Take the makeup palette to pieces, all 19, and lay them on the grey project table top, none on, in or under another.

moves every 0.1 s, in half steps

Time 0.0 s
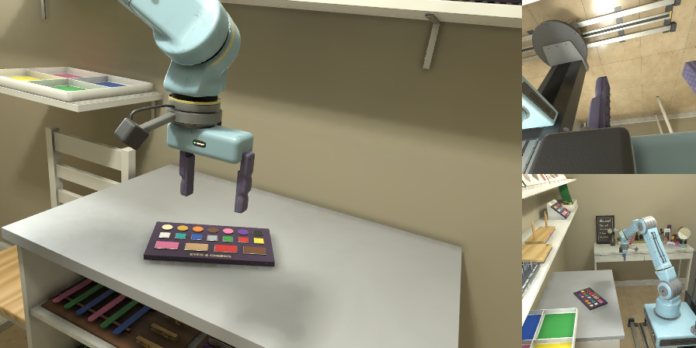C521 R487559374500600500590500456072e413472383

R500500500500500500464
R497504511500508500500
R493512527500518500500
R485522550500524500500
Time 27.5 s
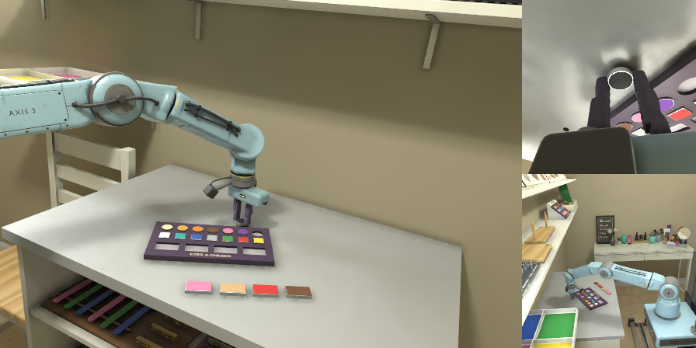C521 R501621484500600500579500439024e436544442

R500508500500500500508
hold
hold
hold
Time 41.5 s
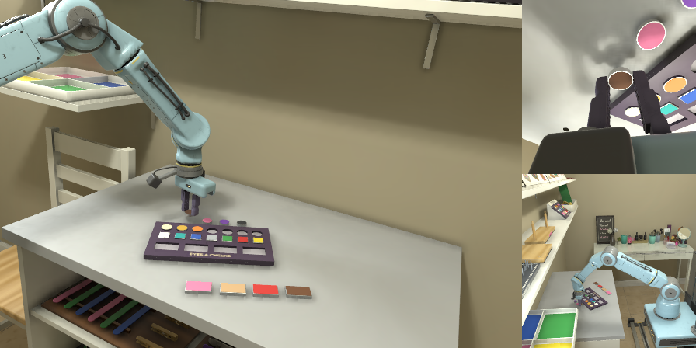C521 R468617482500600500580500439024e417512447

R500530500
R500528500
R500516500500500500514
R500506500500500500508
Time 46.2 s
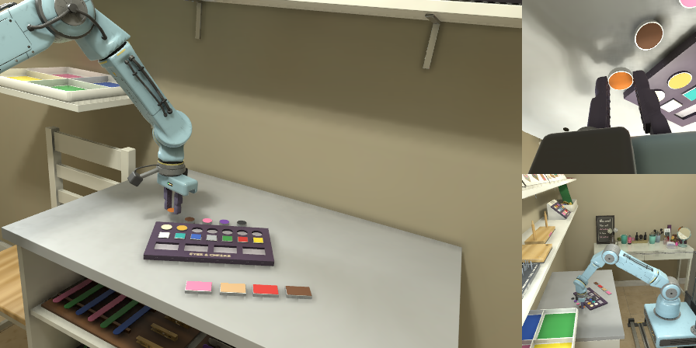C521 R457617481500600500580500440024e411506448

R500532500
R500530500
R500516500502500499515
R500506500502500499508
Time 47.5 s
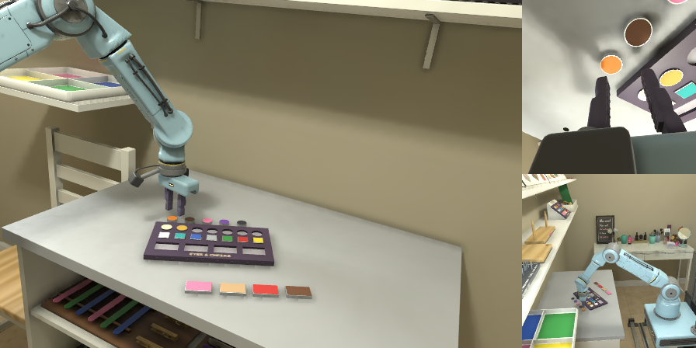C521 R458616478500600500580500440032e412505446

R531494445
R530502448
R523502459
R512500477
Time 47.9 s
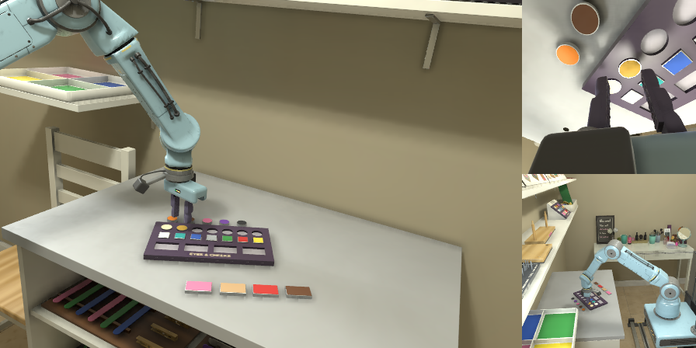C521 R464615467500600500580500440032e417503440

hold
hold
hold
R503518501
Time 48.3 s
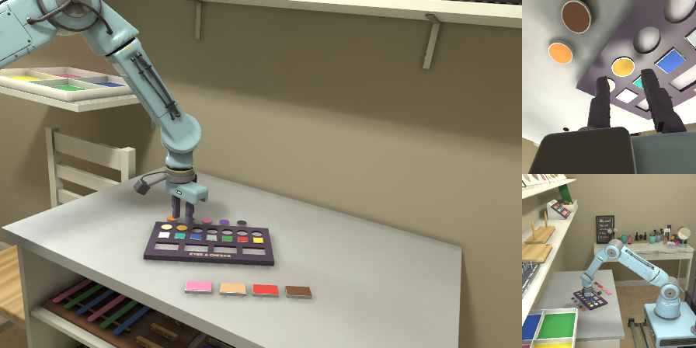C521 R465615466500600500580500440032e418502439

R503532501
R501528502
R500514500
R502506499
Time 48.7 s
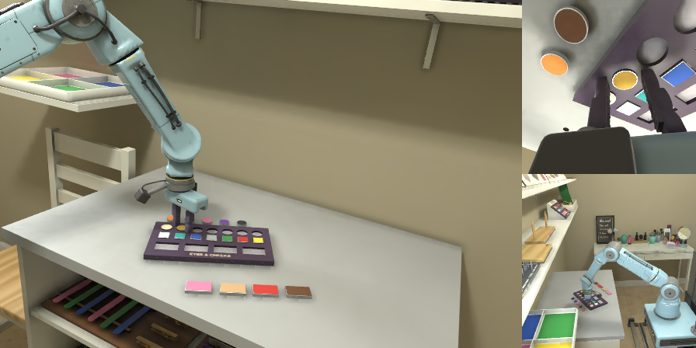C521 R465620466500600500580500440032e420506440

R503502498
R503502498500500500468
hold
hold
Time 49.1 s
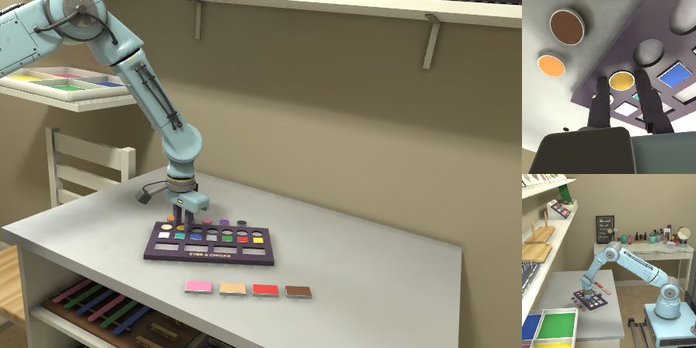C521 R466620466500600500580500440026e420506440

hold
hold
hold
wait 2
R497488499
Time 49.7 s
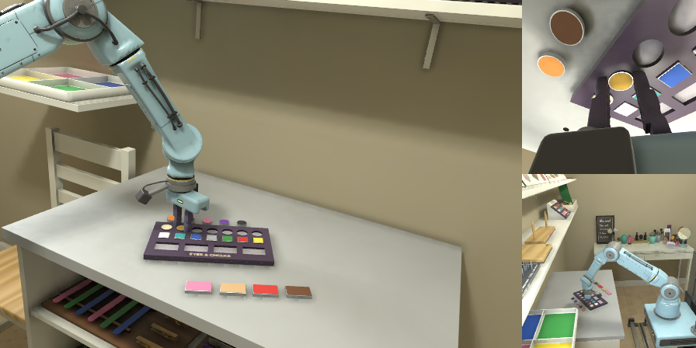C521 R466620465500600500580500440024e420506440

R495474503
R477472516
R456480532
R436488546
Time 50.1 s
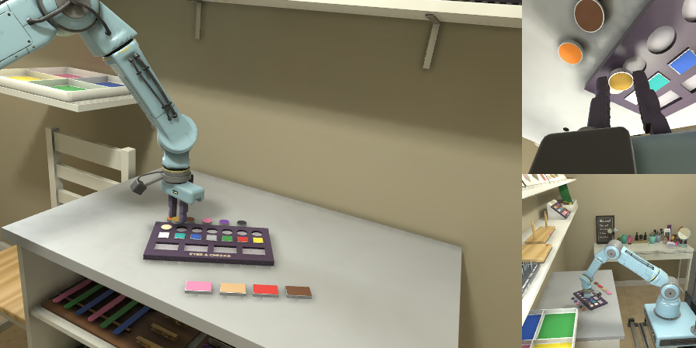C521 R461615469500600500580500440024e415502441

R428496551
R433508548
R444516539
R467514523
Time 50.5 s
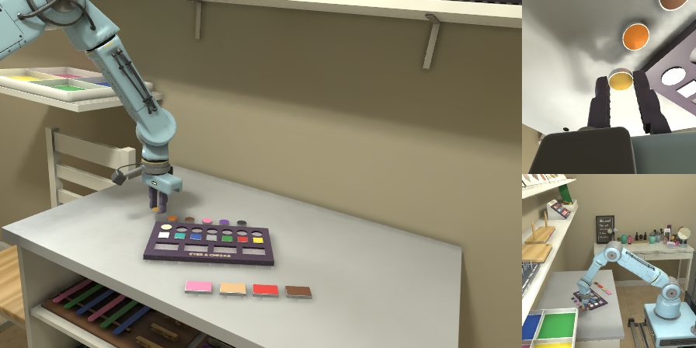C521 R447616479500600500580500440024e406501448

hold
R500500500
hold
R500502500
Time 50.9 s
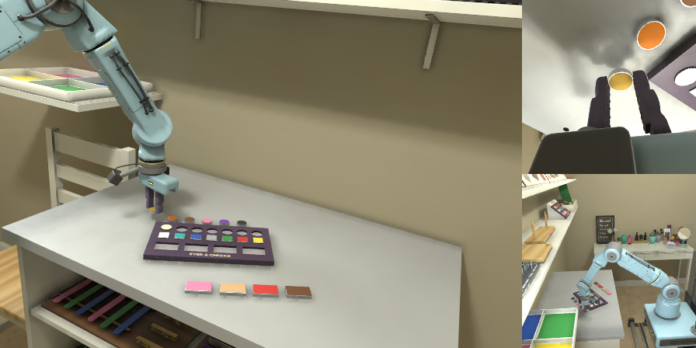C521 R446617480500600500580500440024e406502449

R500516500
R500530500
R500528500
R502514499500500500514
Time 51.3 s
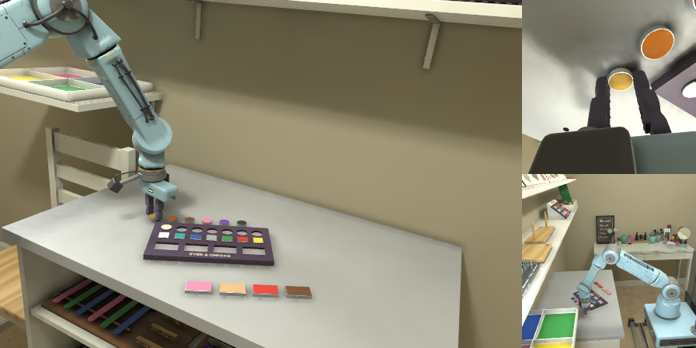C521 R446622480500600500580500440024e407505450

R502506499500500500508
R501502502
hold
hold
hold
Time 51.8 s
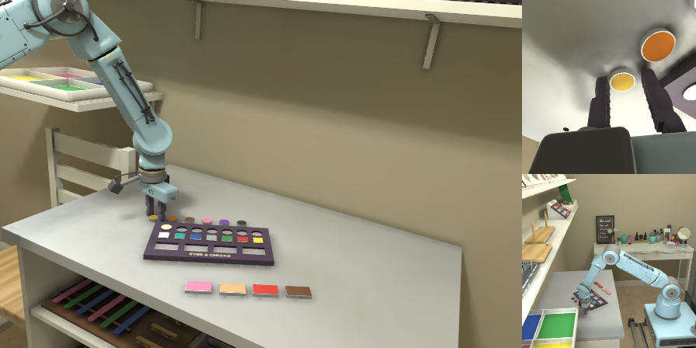C521 R446622480500600500580500440032e408505450

R500482500
R501466497
R509464483
R522472467
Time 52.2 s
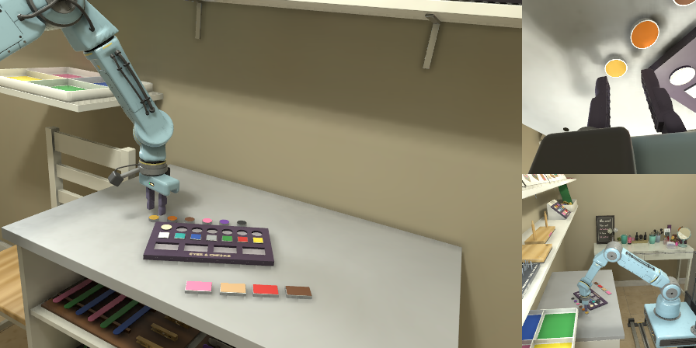C521 R447616478500600500580500440032e406501448

R535484452
R541494447
R538500450
R530500460
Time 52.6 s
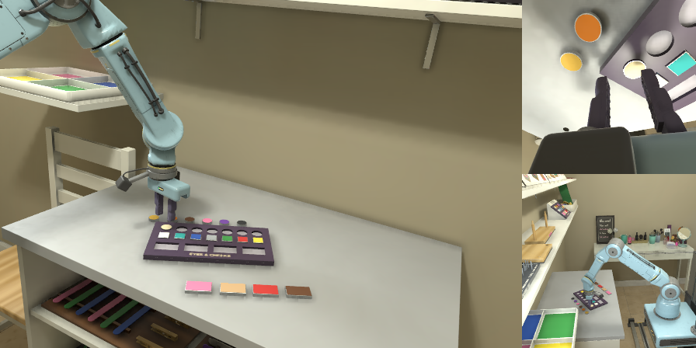C521 R455615467500600500580500440032e412499441

R515500478
R505500493
hold
hold
R499516498e500510512
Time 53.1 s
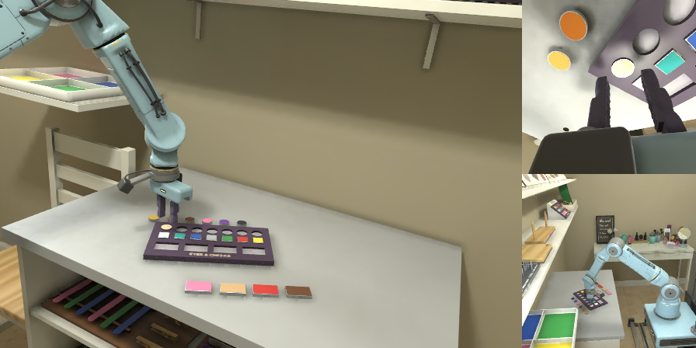C521 R456615465500600500580500440032e414499439

R498532497e504520516
R499530498e508518509
R500516500e506510503
R502506499e503504501
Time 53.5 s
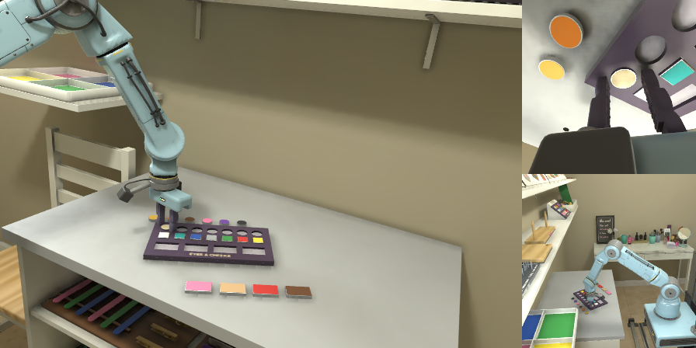C521 R456620465500600500580500440032e415502442

Re502502499
hold
R502502499
R502502499500500500468
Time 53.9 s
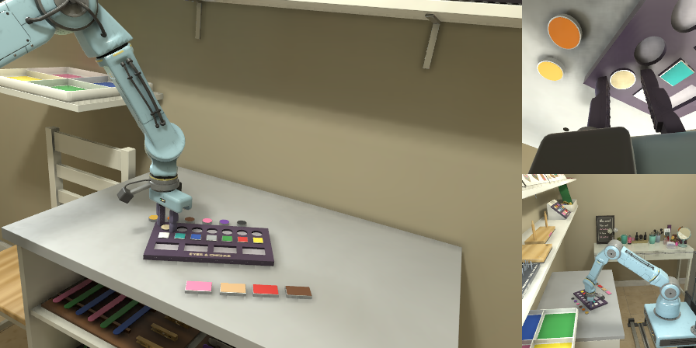C521 R457620465500600500580500440032e415502441

hold
hold
hold
hold
hold
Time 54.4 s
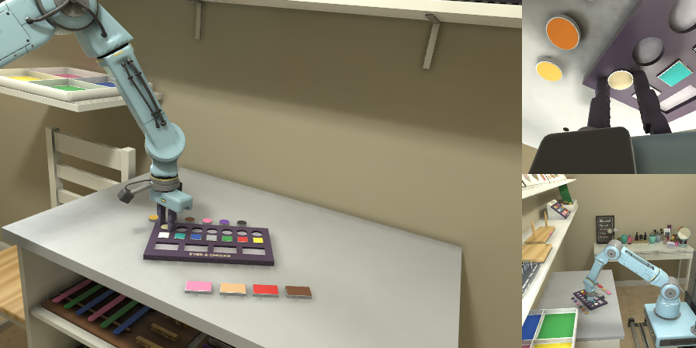C521 R457620464500600500580500440024e415502441

R498488501
R495474503
R475470517
R454478533
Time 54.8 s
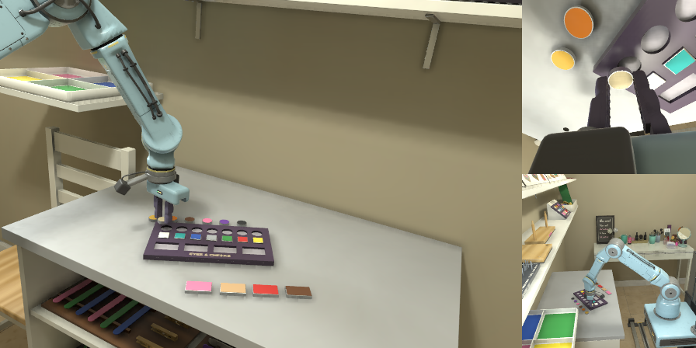C521 R453615467500600500580500440024e412499441

R433488548
R421498552
R427510549
R440518541
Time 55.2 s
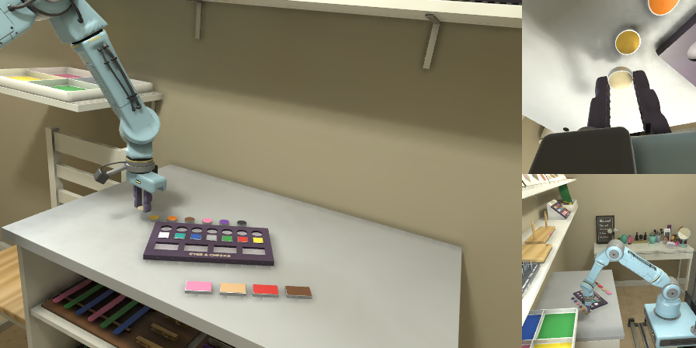C521 R438616477500600500580500440024e402498448

R466514522
R488504507
R500500500
hold
R500502500
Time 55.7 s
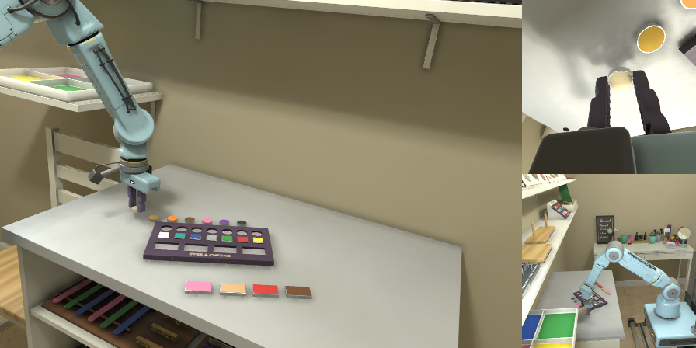C521 R435617479500600500580500440024e399499450

R500516500
R500530500
R500528500
R500516500500500500515
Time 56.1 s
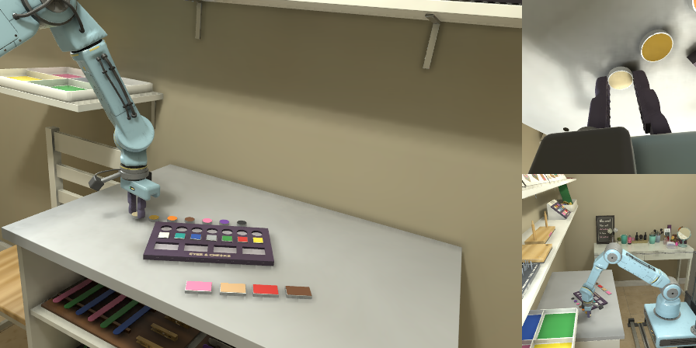C521 R435622479500600500580500440024e401502451

R500506500500500500508
hold
hold
hold
hold
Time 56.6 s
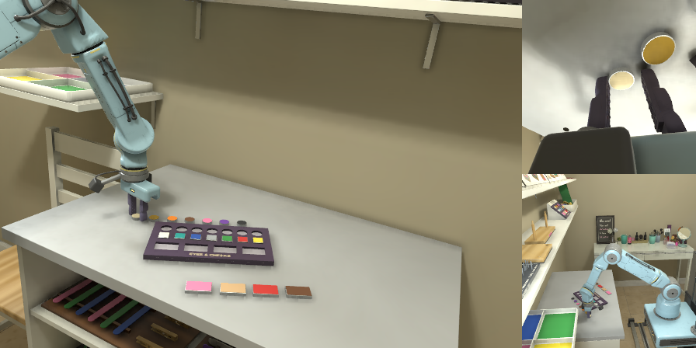C521 R435622479500600500580500440032e401502452

R499484498
R499466498500502500500
R508462493500516500500
R519470485500530500500
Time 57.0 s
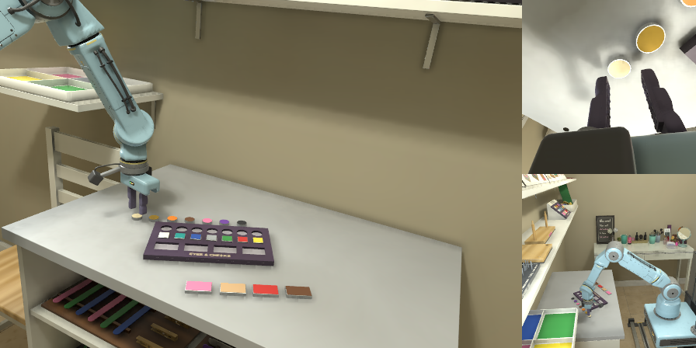C521 R435618479500600500579500438032e399498450

R531484473500536500500
R540494465500536500500
R548500459500536500500
R550502455500536500500
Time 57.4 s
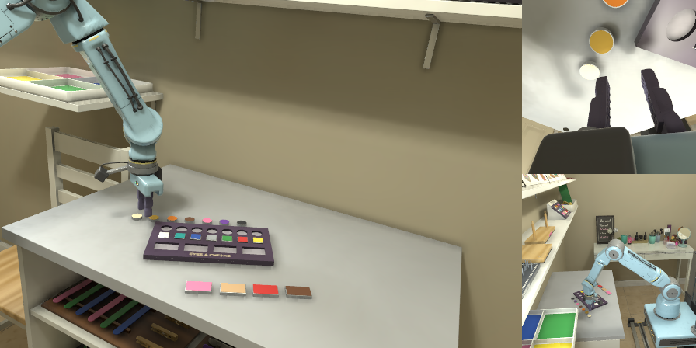C521 R442615473500600500559500419032e402497447

R550500455500536500500
R551500457500536500500
R550500458500536500500
R544500461500536500500
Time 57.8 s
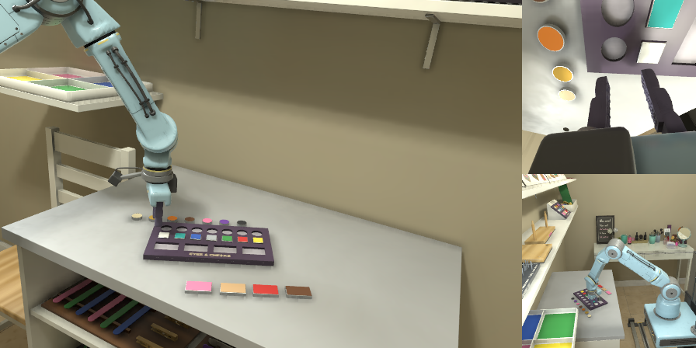C521 R455615462500600500532500405032e409499444

R533500469500536500500
R524500477500534500500
R512500489500522500500
hold
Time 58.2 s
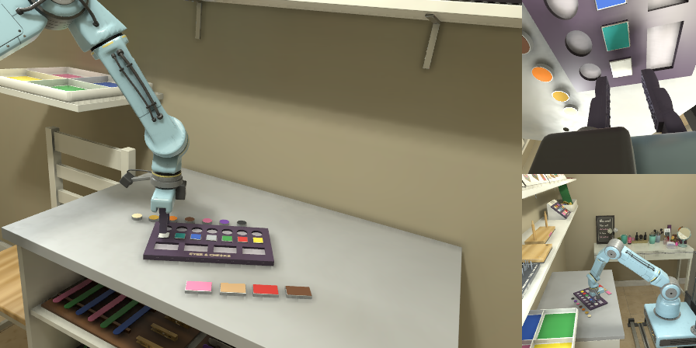C521 R460615457500600500509500400032e411500443

hold
R500500500
hold
R500510500
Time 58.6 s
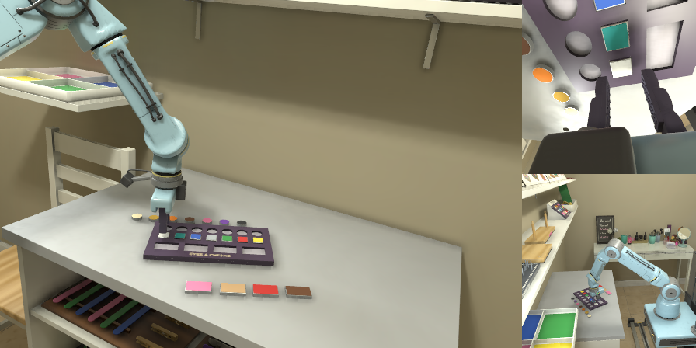C521 R460615457500600500508500400032e411500443

R500524500
R500528500
R500522500
R500512500
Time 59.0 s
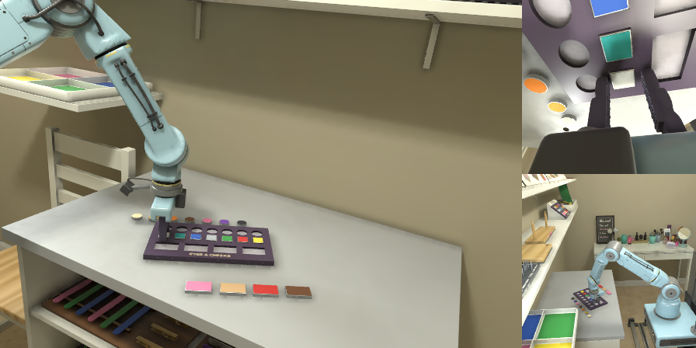C521 R460620457500600500509500400032e413503444

R501504497
hold
R501502497500500500468
hold
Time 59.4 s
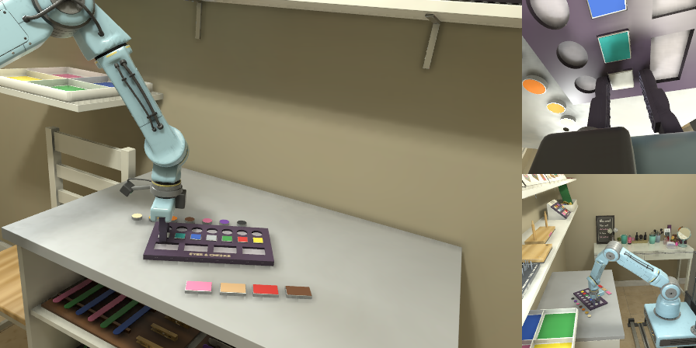C521 R460620456500600500509500400026e413503444

hold
R498502501500500500500
hold
hold
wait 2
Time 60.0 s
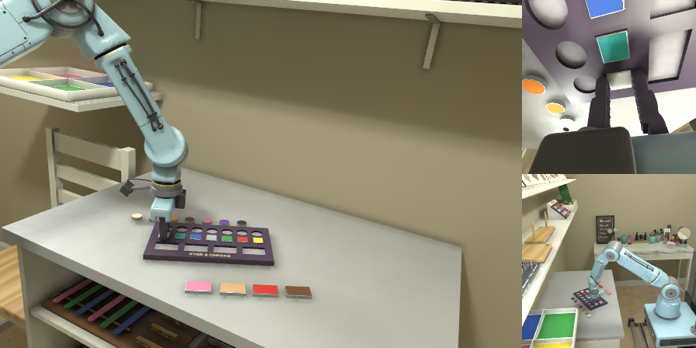C521 R460620456500600500508500400023e413503444

R498488501
R501476497
R503472477
R506478455
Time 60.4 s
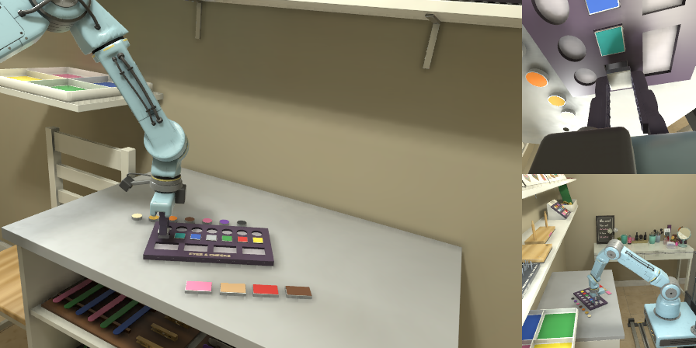C521 R460617455500600500509500400023e412500442

R509488435
R512496424
R514500420
R513502419
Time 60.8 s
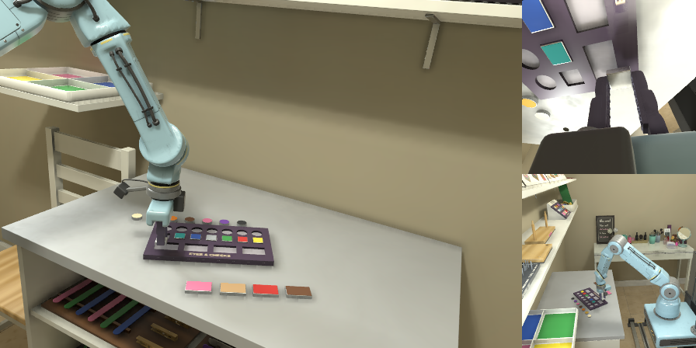C521 R462614441500600500509500400023e417496433

R510508430
R508514445
R505512469
hold
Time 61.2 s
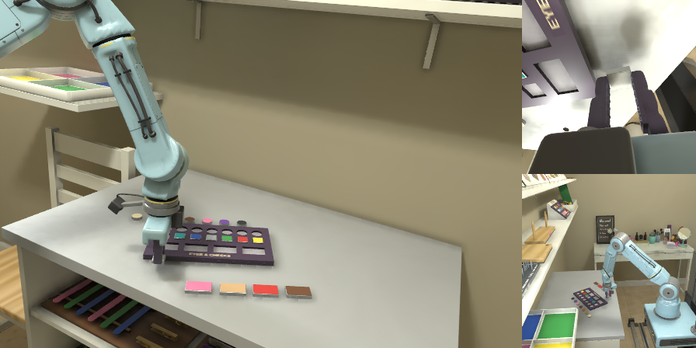C521 R464617427500600500508500400023e423495425

R500500500
hold
R500502500
R500516500
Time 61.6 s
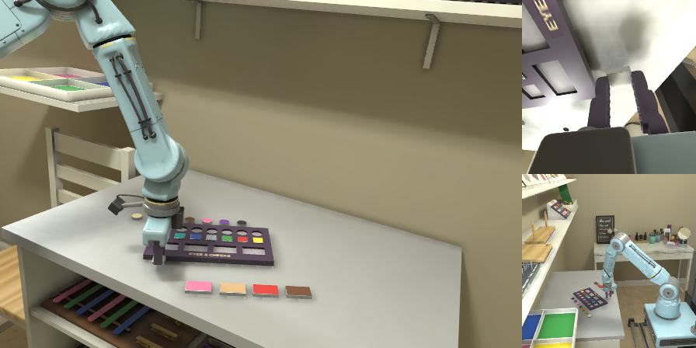C521 R465617427500600500509500400023e423495426

R500530500
R500528500
R500516500500500500515
R500506500500500500510
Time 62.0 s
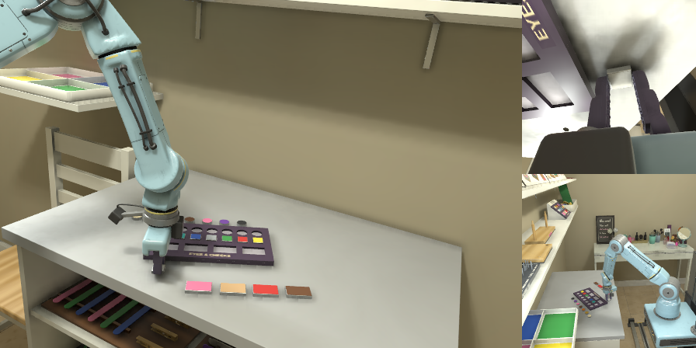C521 R464622427500600500509500400024e426499426

hold
hold
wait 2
R498484501
R499466505e475480509
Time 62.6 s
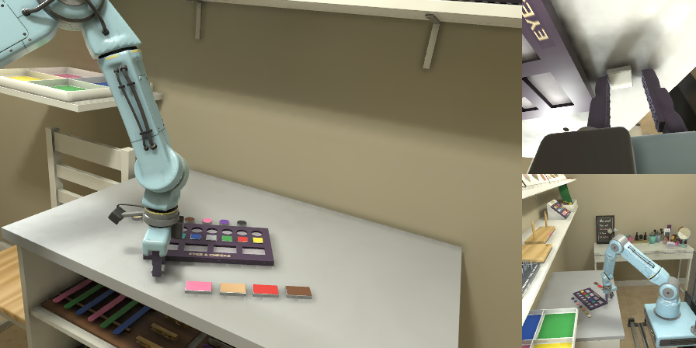C521 R464621427500600500509500400033e425498426

R503462526
R507470549
R510484566
R510494577
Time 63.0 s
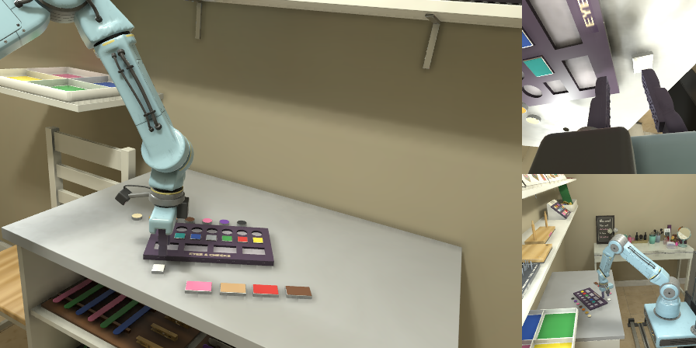C521 R465615434500600500508500400033e419497432

R511502584
R512502585
R511500572
R509500557
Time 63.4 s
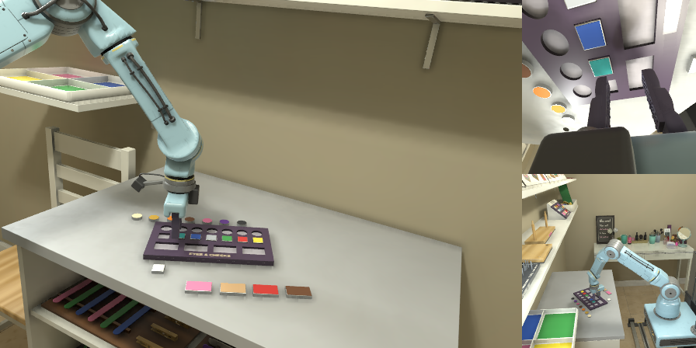C521 R468615452500600500509500400033e415502442

R504500532
hold
hold
hold
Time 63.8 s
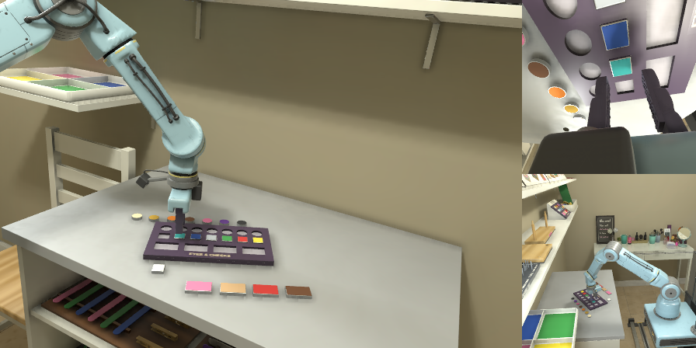C521 R469615457500600500508500400033e415504444

R502518499
R503532501
R503530501
R500514500
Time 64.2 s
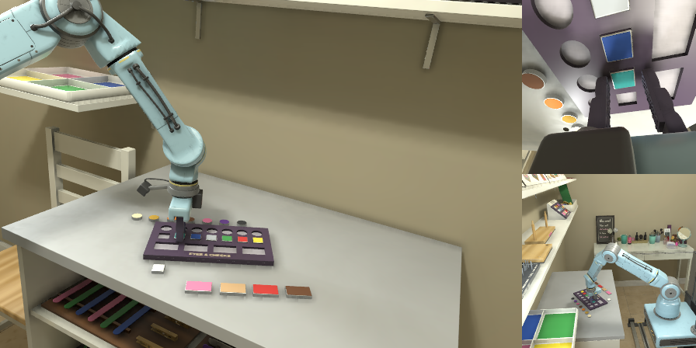C521 R469620457500600500509500400033e417507444

R500506496
R500502496
hold
hold
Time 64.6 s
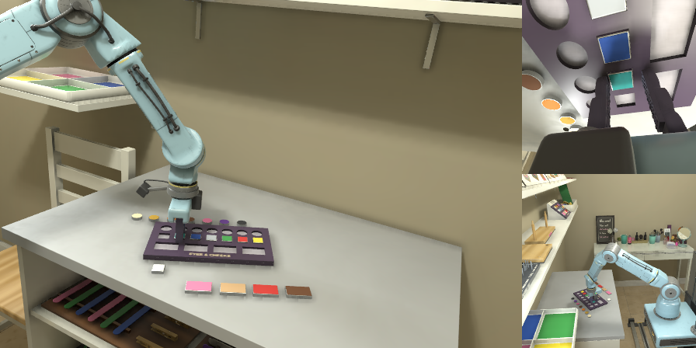C521 R469620457500600500509500400033e417507444

R502502499500500500467
hold
hold
hold
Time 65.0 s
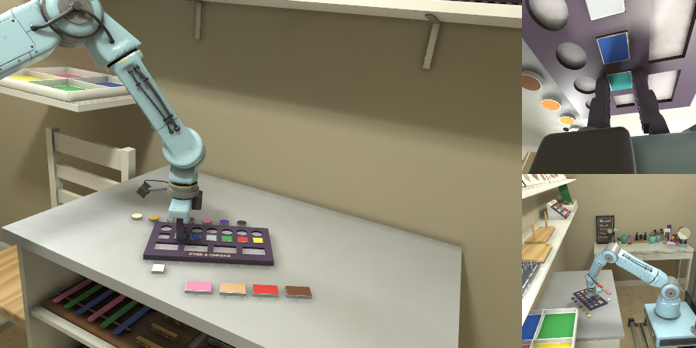C521 R469620457500600500509500400023e417507444

hold
hold
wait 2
R500488500
R501476497
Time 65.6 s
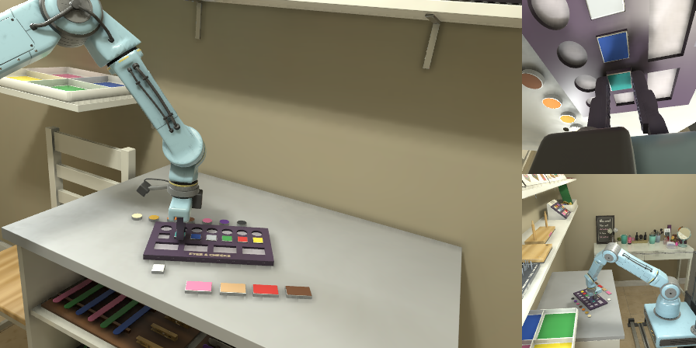C521 R469618457500600500509500400023e417507444

R503472477
R506478455
R512488433
R515496425
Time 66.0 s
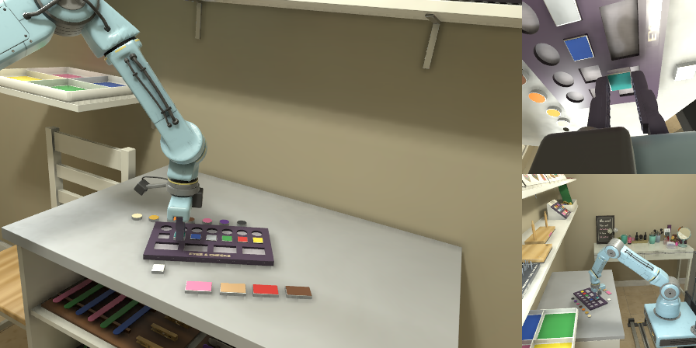C521 R471615446500600500509500400023e418502438

R515500418
R513500419
R513508430
R510516446
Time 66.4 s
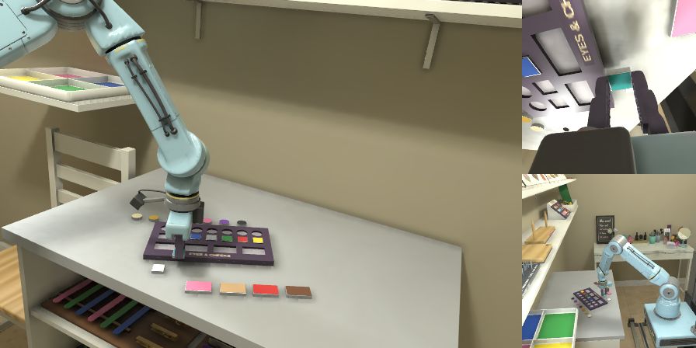C521 R474616430500600500509500400023e424499428

R505514469
R501504490
hold
hold
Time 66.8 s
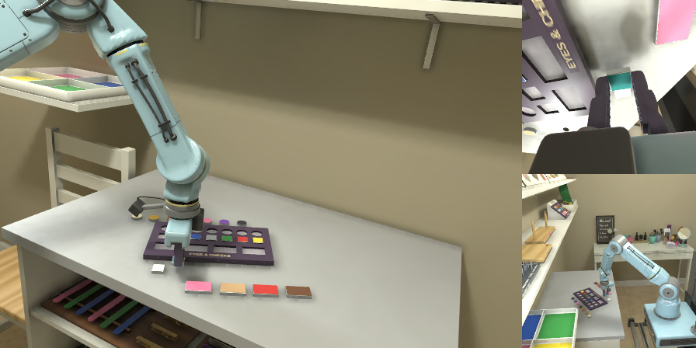C521 R474617427500600500509500400023e427500426

R500516500
R498530501
R501528502
R501516502500500500514
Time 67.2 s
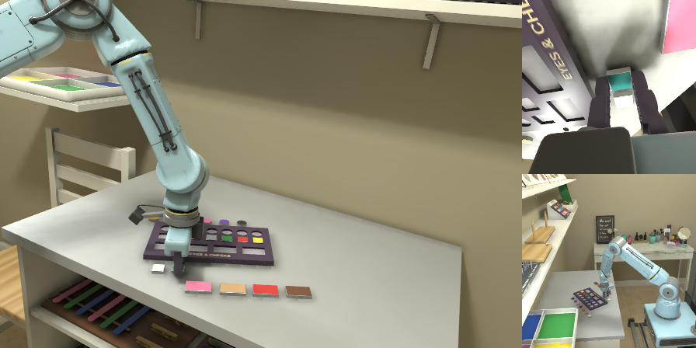C521 R474621427500600500509500400023e429503427

R501508502500500500510
hold
hold
hold
hold
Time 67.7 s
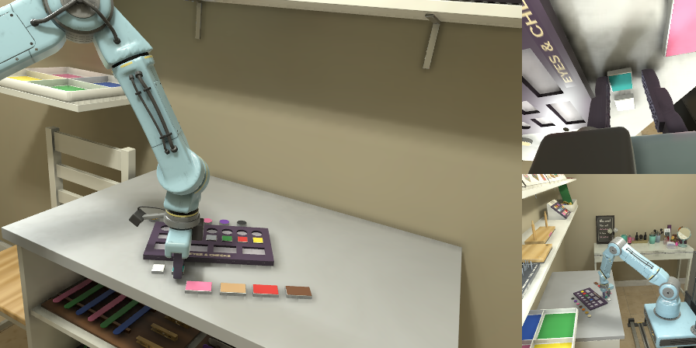C521 R474622427500600500509500400033e429503427

R500482500
R500466504
R502460524
R506470547
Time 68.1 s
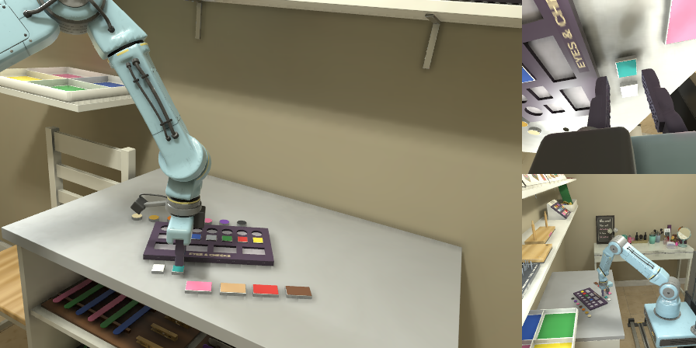C521 R475617430500600500509500400033e426500428

R508484567
R508494578
R509500585
R509502585
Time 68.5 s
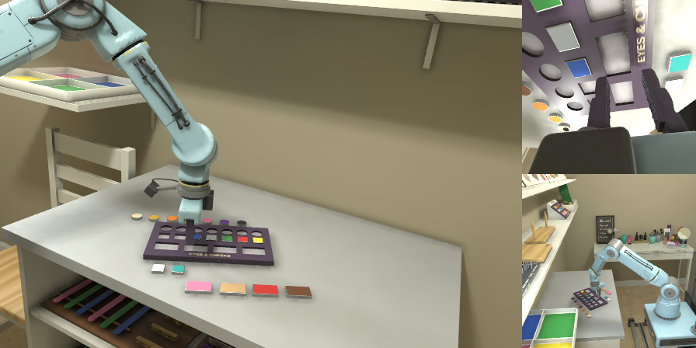C521 R477614446500600500509500400033e422504436

R509502573e484530541
R508500558
R503500533
hold
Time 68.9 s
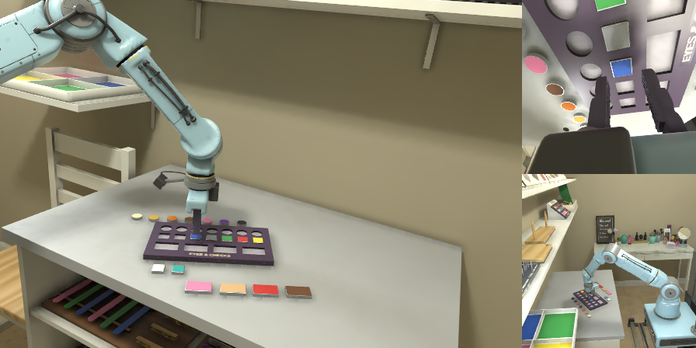C521 R478615458500600500509500400033e419509443

hold
hold
R500518500
R500532500
R500530500
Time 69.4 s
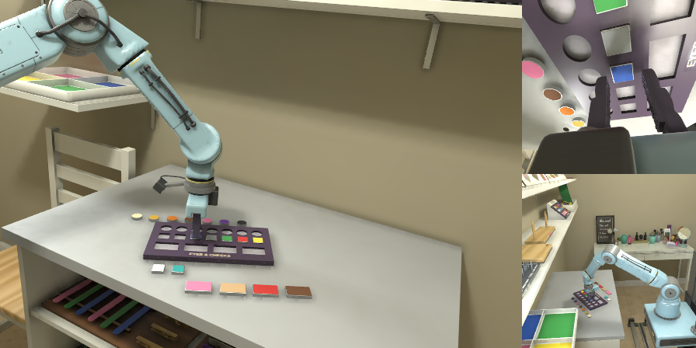C521 R478618458500600500509500400033e421511444

R497514499
R498506497
hold
R502500496
